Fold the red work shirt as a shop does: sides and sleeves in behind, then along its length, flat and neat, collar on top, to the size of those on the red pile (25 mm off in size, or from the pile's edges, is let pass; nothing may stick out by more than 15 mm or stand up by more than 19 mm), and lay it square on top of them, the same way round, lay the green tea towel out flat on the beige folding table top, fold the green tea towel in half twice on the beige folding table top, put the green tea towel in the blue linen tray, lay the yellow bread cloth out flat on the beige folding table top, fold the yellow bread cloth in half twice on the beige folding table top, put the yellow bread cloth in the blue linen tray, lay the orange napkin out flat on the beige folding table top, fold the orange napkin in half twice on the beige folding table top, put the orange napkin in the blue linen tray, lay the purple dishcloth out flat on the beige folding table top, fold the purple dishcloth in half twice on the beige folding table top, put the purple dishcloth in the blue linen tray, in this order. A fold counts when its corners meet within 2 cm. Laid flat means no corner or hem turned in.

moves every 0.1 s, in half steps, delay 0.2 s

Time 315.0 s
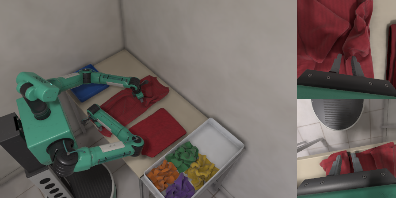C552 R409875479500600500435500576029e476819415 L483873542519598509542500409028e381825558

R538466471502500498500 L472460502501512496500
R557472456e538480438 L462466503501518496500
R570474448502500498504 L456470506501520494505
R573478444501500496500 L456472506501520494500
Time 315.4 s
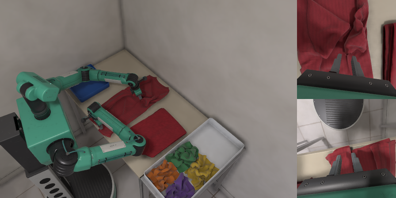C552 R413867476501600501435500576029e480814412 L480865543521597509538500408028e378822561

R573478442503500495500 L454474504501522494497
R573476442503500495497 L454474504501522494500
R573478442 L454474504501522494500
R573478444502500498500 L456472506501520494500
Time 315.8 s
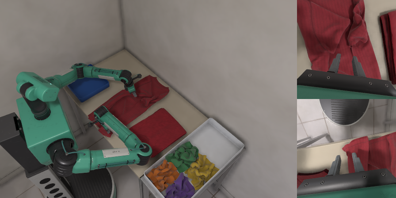C552 R428863465503600503435500576033e489809395 L471859545527596506524499403030e367819567

R571480444501500496500 L456474506501520494500
R564482449501500496500 L460476505501518494500
R553486458502500498500 L466480503501516496500
R538488471 L478486503502512498500
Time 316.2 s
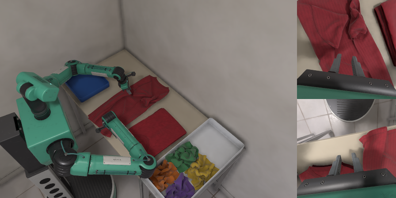C552 R445858452506600505435500576030e494800371 L460853546533595502507500400030e353815572

R524492481 L486492500
R509496491500502498500 L492496501500502500500
hold
hold
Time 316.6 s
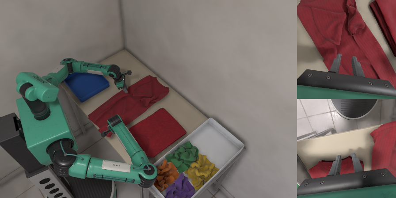C552 R452856447506600505435500576030e495798363 L456851547534594500500500400030e349814573

R500498498
L499498496
L503500495500498500500
L510504497498494502500
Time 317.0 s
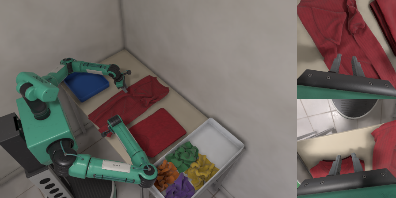C552 R453856447507600505436500577030e495798363 L456851547534594500500500400030e349814574

L522512495499486504500e533506493
L531520494499480506500
L541526490499474508500
L547530490497470508500
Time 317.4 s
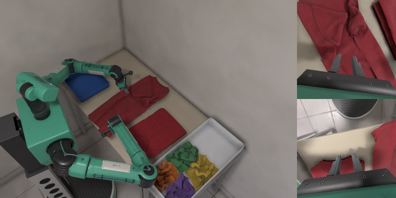C552 R453856447507600505436500577030e495798363 L460854547531595502509499400030e355815572

L549530489497470510500
L549530489497468510500
L547530490499468510500
L545532490499470508500
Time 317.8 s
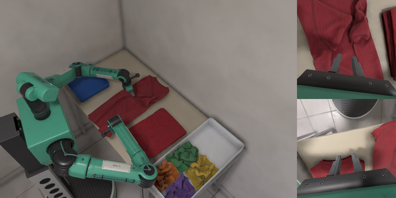C552 R453856447507600505436500577030e495798363 L469860545524597505528498404030e365819568

L539532493499474506500
L531534494499480506500
L525538495
L520538495500496500500
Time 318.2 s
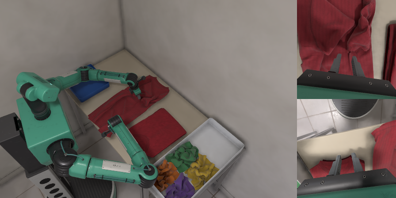C552 R453856447507600505436500577030e495798363 L479868544516598508549500413030e380823560

L510534499
L506528499
L504520499
L502512498
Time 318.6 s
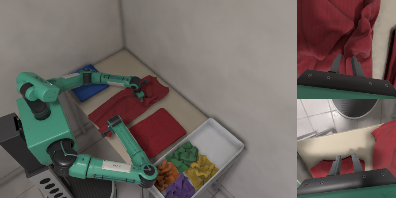C552 R453856447507600505436500577030e495798363 L483876543515598509550500414030e383825557

L500504498
hold
hold
hold
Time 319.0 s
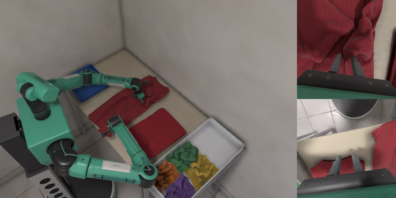C552 R453856447507600505436500577030e495798363 L483877543515598509550500413030e383826556

hold
L498498500
hold
hold
L498498500
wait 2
L496498501500500500494
L496498503500500500488
L495498505
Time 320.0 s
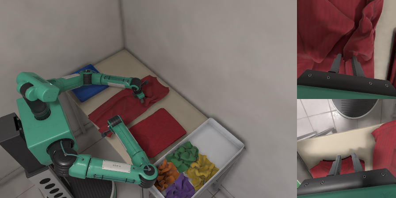C552 R453856447507600505436500577030e495798363 L483878543515598509550500413029e383826556

L495498505500500500494
L495498505
L495498505500500500496
L495498505
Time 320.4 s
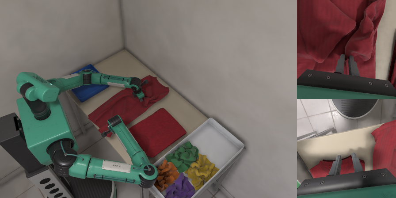C552 R453856447507600505436500577030e495798363 L482878544515598509550500413012e382826556

L497498505500500500495
L497498505
L497498505
L496498503
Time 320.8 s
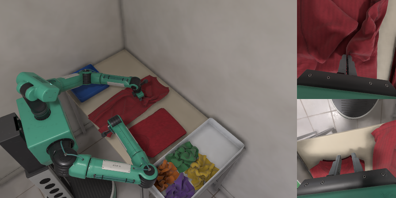C552 R453856447507600505436500577030e495798363 L482878546515598508550500413003e381826557

hold
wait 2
L498494500
L500490502
L501480504
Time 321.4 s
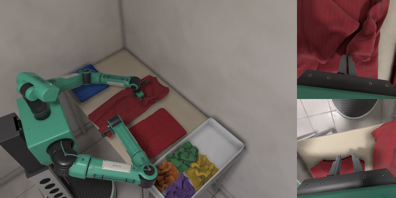C552 R453856447507600505436500577030e495798363 L481877546515598508550500413003e381826557

L501474506
L503468510
L506466513e511480507
L507468519
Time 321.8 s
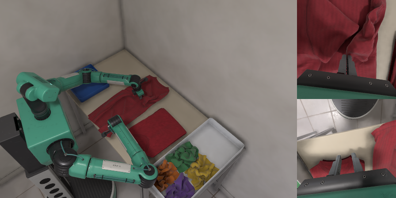C552 R453856447507600505436500577030e495798363 L482873548515598508550500413003e381824558

L505472524
L506476527
L508478531
L506482531
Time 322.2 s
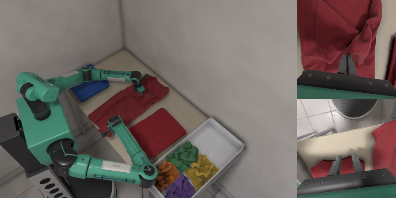C552 R453856447507600505436500577030e495798363 L484867553515598508550500413003e383820560

L505486525
L502490518
L501494510
hold
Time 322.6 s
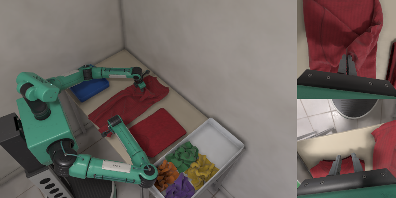C552 R453856447507600505436500577030e495798363 L485865558515599508550500413003e384818560

hold
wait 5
L498498500
L501498504500500498500
L501498508
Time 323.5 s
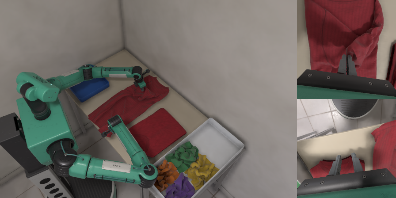C552 R453856447507600505436500577030e495798363 L485865559515598508550500413003e384818560

L502500516495502497500
L503502524493502493500
L504504532491502491500
L505506536490502489500
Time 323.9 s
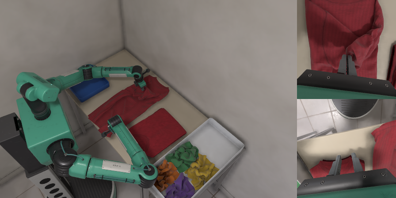C552 R453856447507600505436500577030e495798363 L486865561516598507549498413003e383818561

L505508536490502489500
L505510536488502489500
L503514534488502489500
L498518533488504489500
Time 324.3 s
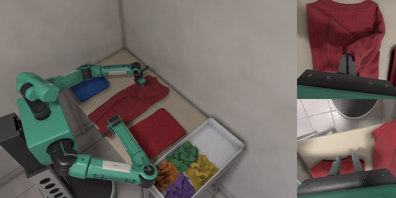C552 R453856447507600505436500577030e495798363 L487867570524597499547487413003e381819562

L494522531490504489500
L494522529490502489500
L493522521490502489500
L492520517493502491500
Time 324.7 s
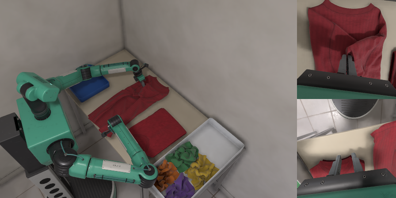C552 R453856447507600505436500577030e495798363 L487871576530595491544478413003e379820562

L495512511495502495500
L497506506
L498502500498500498500
hold
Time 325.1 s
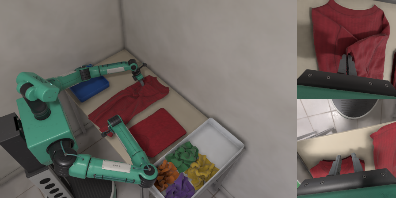C552 R453856447507600505436500577030e495798363 L486875580535593486541471414003e377822561

hold
hold
hold
L501492494502500500500
L502486488504500501500
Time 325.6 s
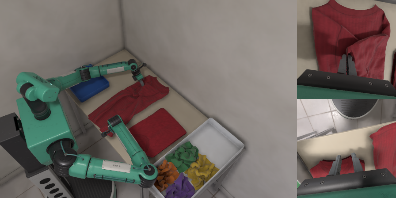C552 R453856447507600505436500577030e495798363 L486876580536592485541470414003e377823561

L507474479506498503500
L512462470509498505500
L517454461511498507500e524478501
L520452457513496508500
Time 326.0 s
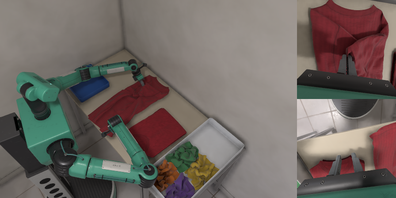C552 R453856447507600505436500577030e495798363 L487873578535593488542473414003e377822562

L524454452511496507500
L527458450510498503500
L531464447508498499500
L533468447508498497500
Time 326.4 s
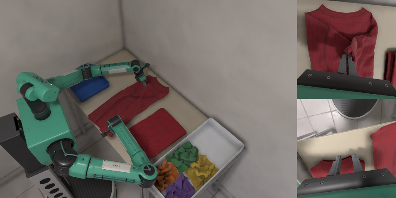C552 R453856447507600505436500577030e495798363 L492863569530595497546483413003e383817561

L535472445508498497500
L535472447508498497500
L537472445508500497500
L537474445508500497500
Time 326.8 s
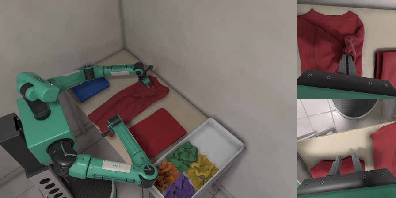C552 R453856447507600505436500577030e495798363 L499857558532595503547487412003e390816557

L537476445508498497500
L537480446505498495500e543486472
L539486446503500494500
L539490446501502492500
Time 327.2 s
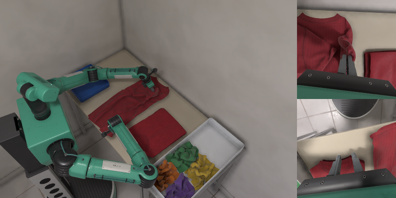C552 R453856447507600505436500577030e495798363 L507853548533594508547491412003e396815553

L539496444499504490500
L539498444496504488500
L539500442496504488500
L539500444496504488500
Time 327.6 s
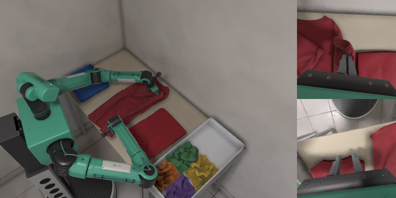C552 R453856447507600505436500577030e495798363 L515851537538592508546489412003e403814548

L536502451497502490500
L531502457497502492500
L522500469499502494500
L512498482499502496500
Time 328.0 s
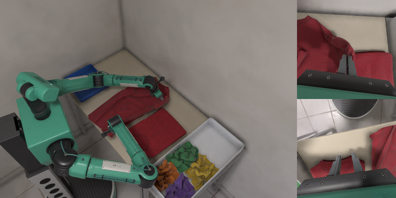C552 R453856447507600505436500577030e495798363 L524852526545589505543483411003e408816541

L503496492
hold
hold
hold
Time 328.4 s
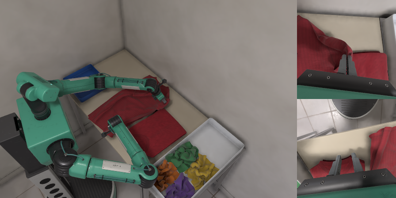C552 R453856447507600505436500577030e495798363 L527852521547588504541481411003e410817538

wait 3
L495500505
L489502510
L481506521501500504500e492498513
L474508530499498506500
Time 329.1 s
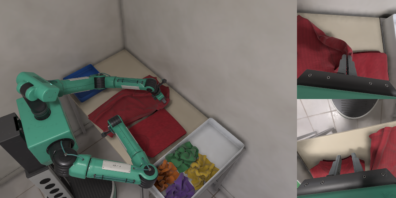C552 R453856447507600505436500577030e495798363 L527852522547588504541482411003e410817538

L467510539499498508500
L462512544499498508500
L460512544499500508500
L460514546499498508500
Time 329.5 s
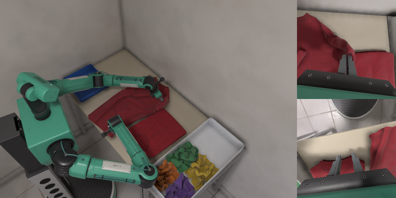C552 R453856447507600505436500577030e495798363 L521855528543590504543483411003e407817542

L462514546499498510500
L462514546499498510500
L462514546497500508500
L460514546497500506500e475498524
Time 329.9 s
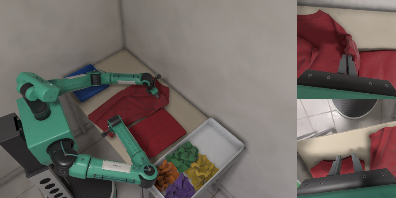C552 R453856447507600505436500577030e495798363 L514858538537593504545486412003e402818547

L460514546497500505500
L460514544494500503500
L459516542494502503500
L461516542494502503500
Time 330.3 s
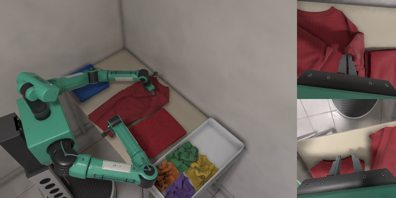C552 R453856447507600505436500577030e495798363 L506861548533594501545485412003e395818552

L461516542494502501500
L460518544494500501500
L461520542492500501500
L463524541492502501500
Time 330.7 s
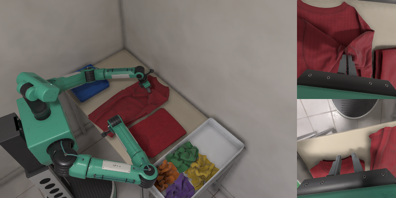C552 R453856447507600505436500577030e495798363 L498865557532595497545482412003e388820557

L465526539492502497500
L466528535491502493500
L468530533491502493500
L473524526491504495500
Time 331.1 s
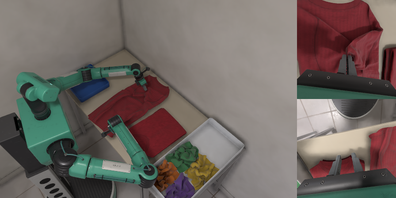C552 R453856447507600505436500577030e495798363 L490872566533594490543475413003e378823560

L482518519494502497500
L491510509
L496504503
hold
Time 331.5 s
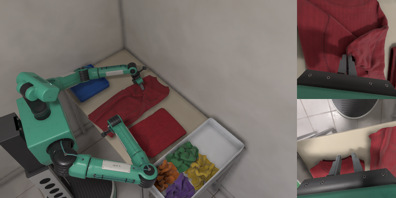C552 R453856447507600505436500577030e495798363 L486876571535592485541470414003e375825561

L498498498
hold
L498498498
L498498500e504494501
L497500505
L495502511
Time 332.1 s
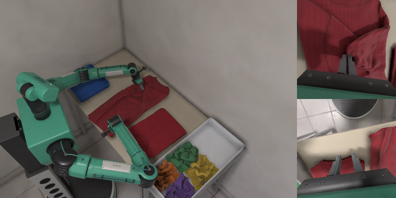C552 R453856447507600505436500577030e495798363 L486876571535592485541470414003e374825561

L494504513
L495502511
L495502509
hold
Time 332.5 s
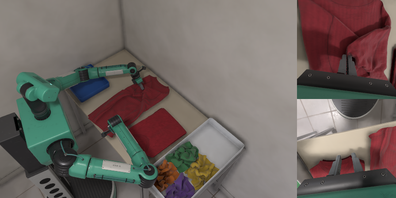C552 R453856447507600505436500577030e495798363 L485877573535592485541470414003e374824562

hold
hold
L500498498500500500515
L500498498500500500511
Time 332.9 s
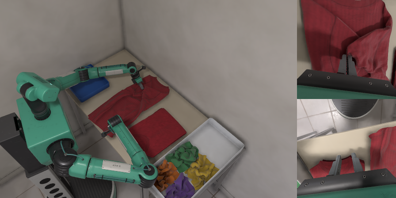C552 R453856447507600505436500577030e495798363 L485878574535592485541470414003e374824562

hold
L498496498
hold
hold
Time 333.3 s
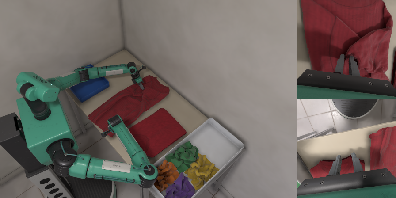C552 R453856447507600505436500577030e495798363 L485878575535592485541470414014e374824562

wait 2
L496496501
L493496505500500498504
L489494512
L484492518500500500500
L479484523
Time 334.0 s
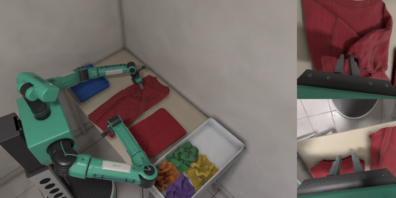C552 R453856447507600505436500577030e495798363 L484878575536592485541470414018e373824562

L475474524500500500508
L471460522
L466448519500502500504
L461450513504508497500
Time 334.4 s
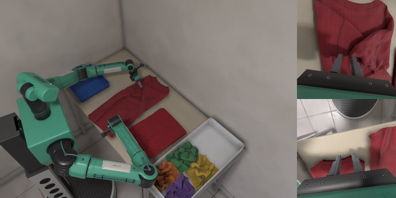C552 R453856447507600505436500577030e495798363 L480874581536592485541470414026e369822565

L457460510507516495500
L453472508509522493500
L451474509511528490500
L447478509513530490500
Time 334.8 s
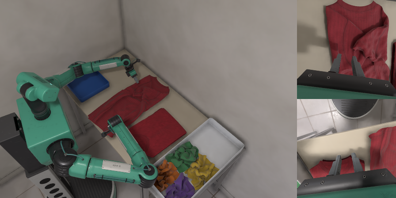C552 R453856447507600505436500577030e495798363 L471865584537592485534472410030e359819569

L446478507513532490500
L448480507513532490500
L450480507515530488500e445480514
L448482507515530490500
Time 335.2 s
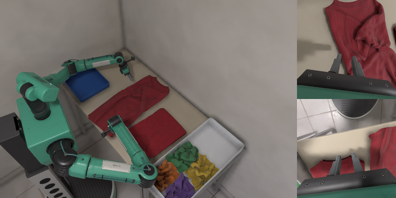C552 R453856447507600505436500577030e495798363 L462861586540591485514478403030e349818572

L448480507513532490500
L448480505513532490500
L450480507513530488500
L454480506511528490500
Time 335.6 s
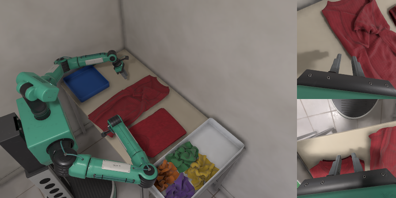C552 R453856447507600505436500577030e495798363 L450857588544589485487489401030e334812575

L460482505509524493500
L472486502507516495500
L482492500505510495500
hold
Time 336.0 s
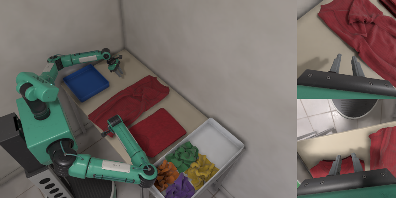C552 R453856447507600505436500577030e495798363 L441854590547587483469498405030e325808575

L496496499
hold
hold
hold
Le511526492
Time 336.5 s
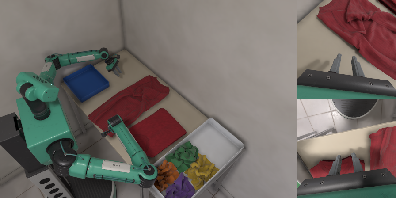C552 R453856447507600505436500577030e495798363 L440853590548586483466500406030e323807575

Le516550484
L499500496e519564477
Le525568474
L500498498e528570470
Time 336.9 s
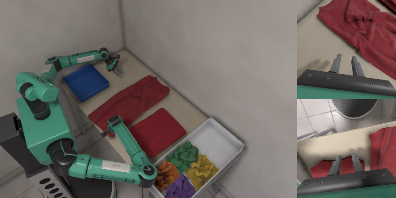C552 R453856447507600505436500577030e495798363 L440853590548586483466500406030e324812574

Le534570465
Le539570462
Le545568460
Le551566457
